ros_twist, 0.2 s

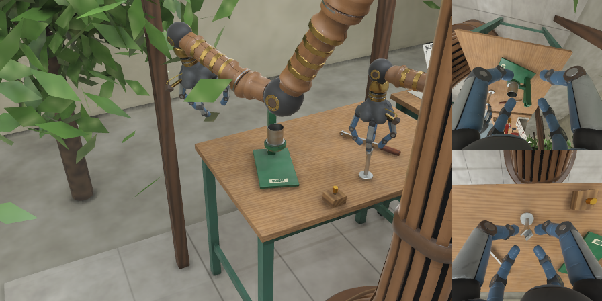R 359 -159 938, 0 0 -100, 80 60 0, 52, tips 0 -35 179, 36 0 179, 0 36 179, -36 0 179. L 670 338 1118, 2 -33 -95, 67 71 -23, 80, tips 0 50 179, 50 -1 179, 0 -50 179, -50 0 179. Base. Camera -641 1019 1854, 74 -41 -54, -51 -86 -4

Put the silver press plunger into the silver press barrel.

right_twist: {linear: {x: -0.001, y: 0.005, z: -0.050}, angular: {x: 0.00, y: 0.00, z: 0.00}}
right_gripper: {position: 0.045}
right_thumb: {thumb_x: 0.000, thumb_y: 0.009, thumb_z: 0.000}
right_index: {index_x: -0.016, index_y: 0.000, index_z: -0.002}
right_middle: {middle_x: 0.000, middle_y: -0.013, middle_z: -0.002}
right_ring: {ring_x: 0.009, ring_y: 0.000, ring_z: 0.000}
left_twist: {linear: {x: 0.000, y: 0.000, z: 0.000}, angular: {x: 0.00, y: 0.00, z: 0.00}}
left_gripper: {position: 0.080}
left_thumb: {thumb_x: 0.000, thumb_y: 0.000, thumb_z: 0.000}
left_index: {index_x: 0.000, index_y: 0.000, index_z: 0.000}
left_middle: {middle_x: 0.000, middle_y: 0.000, middle_z: 0.000}
left_ring: {ring_x: 0.000, ring_y: 0.000, ring_z: 0.000}
cmd_vel: {linear: {x: 0.000, y: 0.000}, angular: {z: 0.00}}
